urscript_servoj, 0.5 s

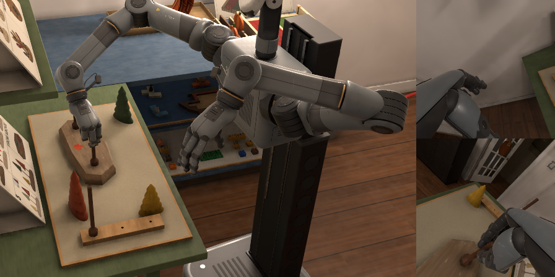R joints 84 76 -101 88 -35 59 91, 531 -191 143, -1 0 -100, -6 100 0, 1, tips 16 36 123, 24 54 125, 6 53 123, -14 43 57. L joints 67 130 -29 140 109 -76 59, 416 314 417, 0 0 -100, -96 -28 0, 96, tips 17 13 122, 29 -106 123, 6 -107 125, -18 -107 121. Torso joints 626. Camera 964 1304 1297, -40 -70 -59, -89 46 5
servoj([1.4673, 1.3257, -1.7625, 1.5393, -0.6148, 1.0331, 1.5967]) # right
rq_move(252) # right
set_thumb([0.016, 0.036, 0.123]) # right
set_index([0.024, 0.054, 0.125]) # right
set_middle([0.006, 0.053, 0.123]) # right
set_ring([-0.014, 0.043, 0.057]) # right
servoj([1.1614, 2.2625, -0.5065, 2.4356, 1.9041, -1.3214, 1.0274]) # left
rq_move(0) # left
set_thumb([0.017, 0.013, 0.122]) # left
set_index([0.029, -0.106, 0.123]) # left
set_middle([0.006, -0.107, 0.125]) # left
set_ring([-0.018, -0.107, 0.121]) # left
set_torso([0.626])

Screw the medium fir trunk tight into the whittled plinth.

servoj([1.5338, 1.4891, -1.8471, 1.7787, -0.7731, 0.6317, 2.1706]) # right
rq_move(255) # right
set_thumb([0.021, 0.055, 0.116]) # right
set_index([0.023, 0.043, 0.120]) # right
set_middle([0.006, 0.046, 0.120]) # right
set_ring([-0.013, 0.043, 0.056]) # right
servoj([1.1604, 2.2611, -0.5052, 2.4361, 1.9021, -1.3222, 1.0290]) # left
